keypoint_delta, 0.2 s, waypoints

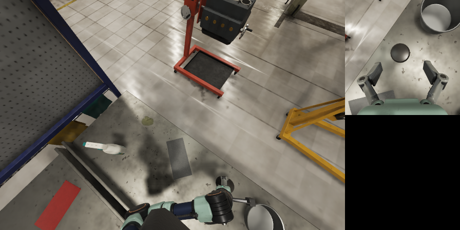R 266 667 -136, 50 87 0, 0 0 -100, 96. Base. Head 37 69. Camera 1709, 0 93 36, 100 0 0

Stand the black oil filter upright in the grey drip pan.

R500518500
